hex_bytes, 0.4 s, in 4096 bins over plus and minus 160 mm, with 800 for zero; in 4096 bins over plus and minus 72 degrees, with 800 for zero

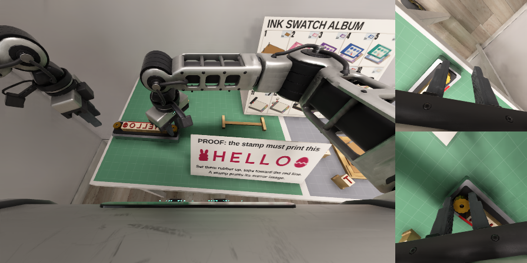R -78 372 235, 0 100 0, -62 0 -78, 24. L -327 339 256, 1 100 0, -44 0 90, 36. Base. Head 0 59. Camera 419, 0 86 52, 100 0 0

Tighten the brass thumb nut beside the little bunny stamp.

7F98008008007FF81DCF3800800800800800800ABD800800800800800
